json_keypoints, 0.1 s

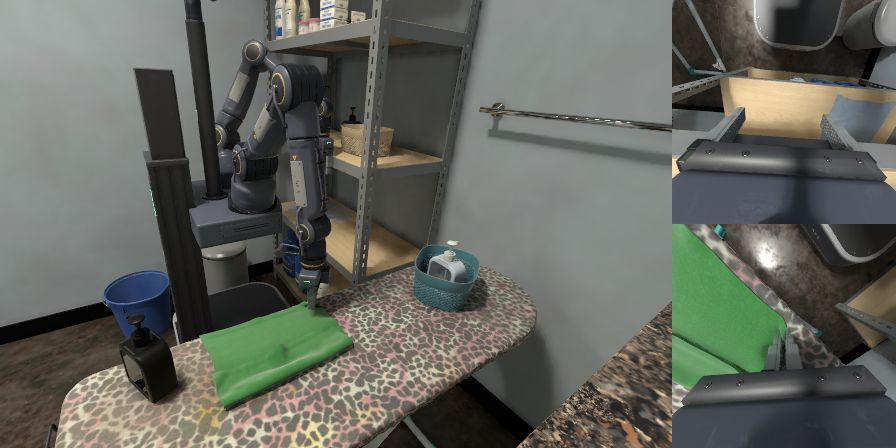R 91 -518 655, 0 -1 -100, 64 77 0, 5. L 374 -47 892, 0 0 -100, 0 100 0, 110. Camera -237 -1126 1197, 50 77 -41, 85 -53 4
{"right": {"points": [91.2, -517.3, 774.9, 83.2, -527.5, 655.0, 99.1, -508.6, 654.9]}, "left": {"points": [374.6, -47.7, 1011.9, 374.4, 17.5, 892.0, 374.4, -112.5, 891.8]}}

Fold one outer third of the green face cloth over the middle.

{"right": {"points": [90.0, -516.9, 772.3, 84.3, -524.7, 652.2, 97.1, -509.4, 652.3]}, "left": {"points": [374.6, -47.7, 1011.8, 374.5, 17.4, 891.9, 374.5, -112.6, 891.7]}}
